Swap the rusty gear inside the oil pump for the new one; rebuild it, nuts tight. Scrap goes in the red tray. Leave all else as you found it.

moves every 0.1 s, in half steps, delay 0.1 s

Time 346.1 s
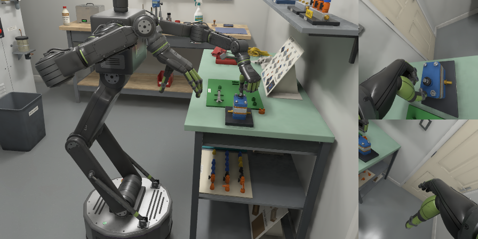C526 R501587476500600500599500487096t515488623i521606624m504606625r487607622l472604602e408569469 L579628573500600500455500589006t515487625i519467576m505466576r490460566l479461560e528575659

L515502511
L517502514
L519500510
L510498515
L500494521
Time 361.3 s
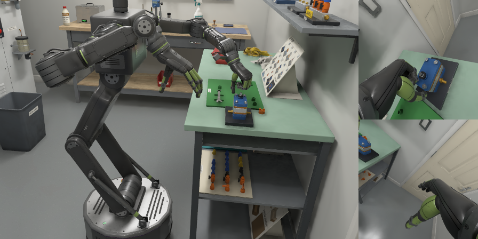C526 R501587476500600500599500487096t515488623i521606624m504606625r487607622l472604602e408569469 L573628579500600500427500568006t515487625i519467576m505466576r490460566l478461560e527571667

L490498488
L487500475
L497502474
L513504484
L515502503
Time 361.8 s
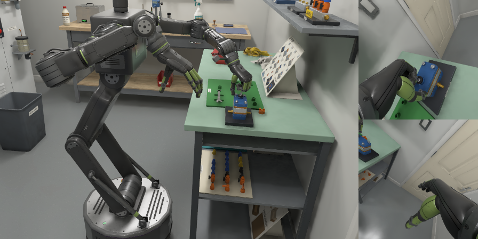C526 R501587476500600500599500487096t515488623i521606624m504606625r487607622l472604602e408569469 L572628574500600500427500568006t515488625i519467576m505466576r490460566l478461560e528572664

L510500518
L514500523
L518500519
L509494521
L493492519
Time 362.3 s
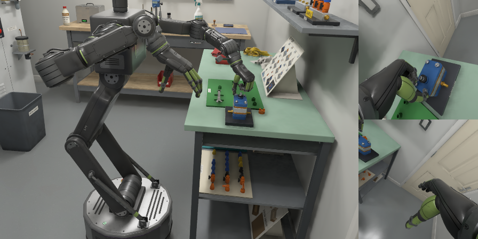C526 R501587476500600500599500487096t515488623i521606624m504606625r487607622l472604602e409569468 L575629577500600500426500568010t517491625i519467576m505466576r490460566l478461560e527572664

L476492499
L471496477
L487500475
L508506485e504500476
L514504504e501498494
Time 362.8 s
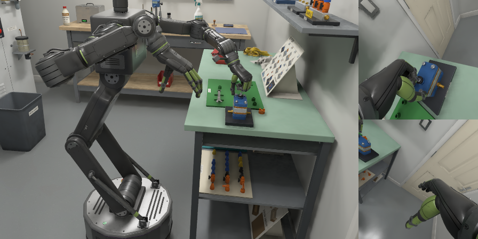C526 R501587476500600500599500487096t515488623i521606624m504606625r487607622l472604602e408569469 L572629574500600500427500568007t516488625i519467576m505466576r490460566l478461560e528572663

L511500517e499498506
L514500520e499500506
L517498517
L508494519
L493490519
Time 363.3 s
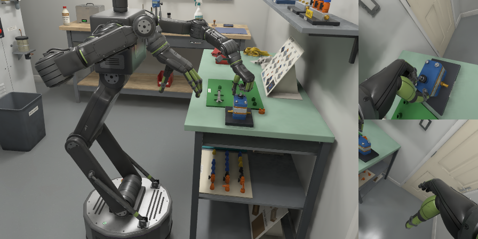C526 R501587476500600500599500487096t515488623i521606624m504606625r487607622l472604602e408569469 L575629577500600501426500568011t518493625i519467576m505466576r490460566l478461560e528572664

L477492501
L472496479
L485500473
L507504484
L514504504
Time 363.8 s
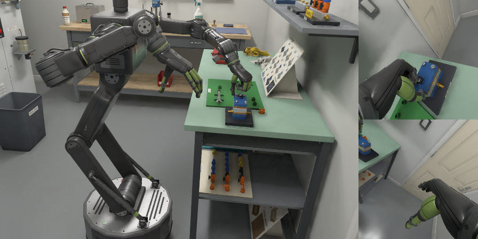C526 R501587476500600500599500487096t515488623i521606624m504606625r487607622l472604602e408569469 L572629574500600500427500568007t516489625i519467576m505466576r490460566l478461560e528572663

L511500517
L515500521
L517498517
L505494519
L490492516
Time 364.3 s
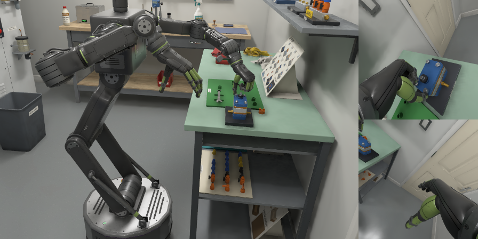C526 R501587476500600500599500487096t515488623i521606624m504606625r487607622l472604602e408569469 L576629578500600500427500568008t515489625i519467576m505466576r490460566l478461560e527572665

L475492498
L469496479
L487502475e505494475
L510506487e503496479
L515502503
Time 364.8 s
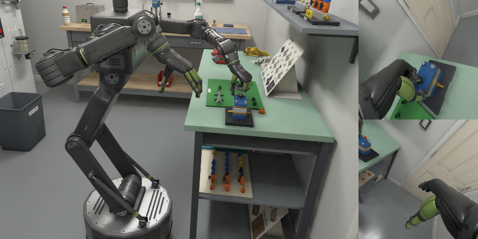C526 R501587476500600500599500487096t515488623i521606624m504606625r487607622l472604602e408569469 L573629574500600500427500568007t516489625i519467576m505466576r490460566l478461560e528571663

L511500517
L514498520
L517498520
L509494521
L495490519
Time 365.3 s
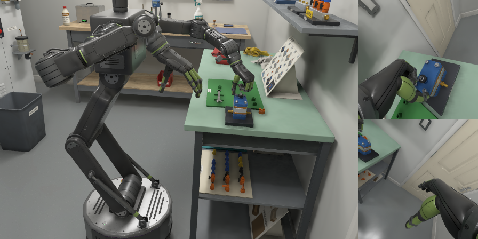C526 R501587476500600500599500487096t515488623i521606624m504606625r487607622l472604602e408569469 L575629578500600500426500568010t516491625i519467576m505466576r490460566l478461560e527571665

L477492498
L469496479
L485500473
L508504485
L514504504
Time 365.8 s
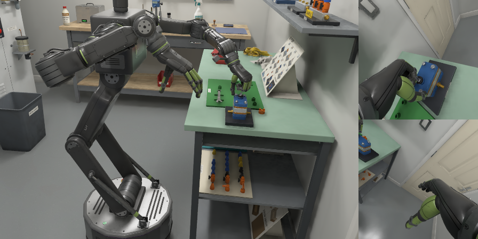C526 R501587476500600500599500487096t515488623i521606624m504606625r487607622l472604602e408569469 L572628574500600500427500568006t515488625i519467576m505466576r490460566l478461560e528571664

L511500519
L515500521
L518500519
L508494519
L494490518
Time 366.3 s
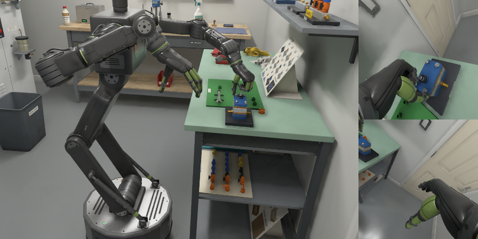C526 R501587476500600500599500487096t515488623i521606624m504606625r487607622l472604602e408569468 L575629577500600500426500568011t518492625i519467576m505466576r490460566l479461560e527572664

L477492498
L469496479
L485502476
L508506485
L515504503e501500492
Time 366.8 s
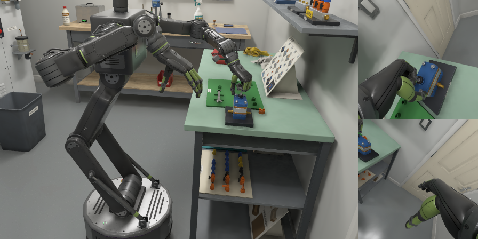C526 R501587476500600500599500487096t515488623i521606624m504606625r487607622l472604602e408569469 L572629574500600500427500568007t516489625i519467576m505466576r490460566l479461560e528572663

L511500517e499496506
L514500523e499498508
L517498517e498500507
L509494521e499494511
L498490523
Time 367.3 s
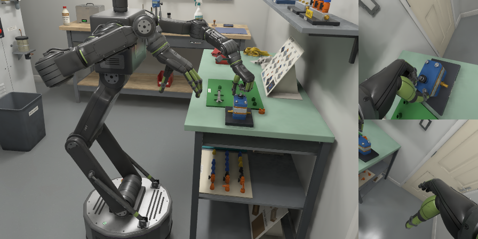C526 R501587476500600500599500487096t515488623i521606624m504606625r487607622l472604602e408569469 L575629577500600500427500568012t518493625i519467576m505466576r490460566l478461560e528572664

L492492515
hold
hold
hold
L484496487
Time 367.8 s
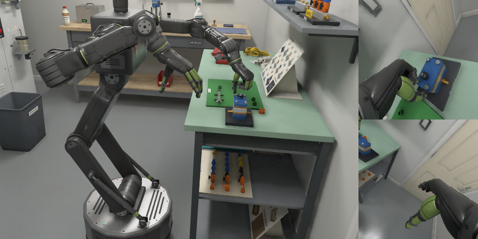C526 R501587476500600500599500487096t515488623i521606624m504606625r487607622l472604602e408569469 L575628579500600500427500568006t515487625i519467576m505466576r490460566l478461560e527571667

L473498473
L488502473
L508506485
L514504504
L511500517
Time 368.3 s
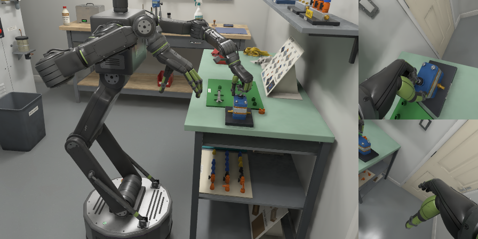C526 R501587476500600500599500487096t515488623i521606624m504606625r487607622l472604602e408569469 L573629574500600500427500568008t517489625i519467576m505466576r490460566l478461560e528572663

L514500520
L517498517
L508494519
L493492519
L476492499
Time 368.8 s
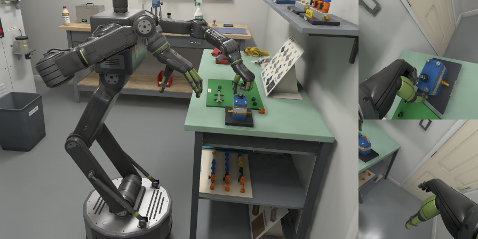C526 R501587476500600500599500487096t515488623i521606624m504606625r487607622l472604602e409569468 L575629578500600500427500568008t515489625i519467576m505466576r490460566l478461560e527572665

L471496477
L487500475
L508504485
L515504503
L511502517
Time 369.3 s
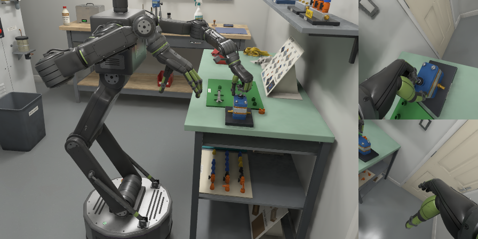C526 R501587476500600500599500487096t515488623i521606624m504606625r487607622l472604602e408569469 L573629574500600500427500568009t517491625i519467576m505466576r490460566l478461560e528572663

L514500520
L517498517
L505496519
L491492518e498488517
L476492499
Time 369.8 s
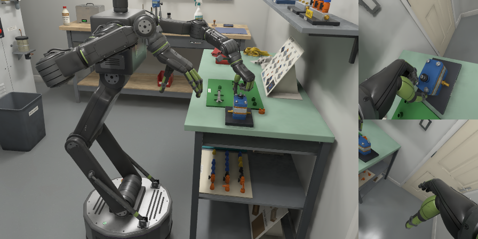C526 R501587476500600500599500487096t515488623i521606624m504606625r487607622l472604602e409569468 L575628578500600500427500568007t515488625i519467576m505466576r490460566l478461560e527571666

L471494480
L487502475
L508506485
L514504504
L511500517
